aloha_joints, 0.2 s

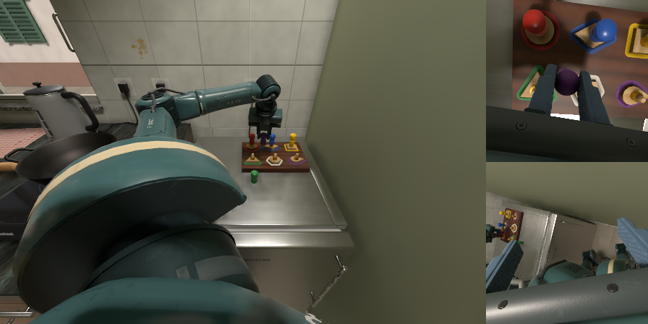R joints 31 132 44 97 -27 99 -126, 187 -237 580, 60 31 -74, -2 -92 -40, 110. L joints 71 83 -66 93 -110 85 62, 447 564 120, 21 28 -94, 80 -60 0, 25. Torso joints 378. Base. Head 60 38. Camera 72 75 469, 39 68 -62, 87 -50 0
[1.231, 1.453, -1.158, 1.624, -1.922, 1.478, 1.090, 0.23, 0.534, 2.299, 0.773, 1.685, -0.479, 1.720, -2.192, 1.00, 0.378, 0.000, 0.000, 0.000, 1.048, 0.664]

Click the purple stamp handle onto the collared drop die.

[1.256, 1.303, -1.142, 1.592, -1.972, 1.557, 1.165, 0.00, 0.534, 2.299, 0.773, 1.685, -0.479, 1.720, -2.192, 1.00, 0.378, 0.000, 0.000, 0.000, 1.047, 0.665]
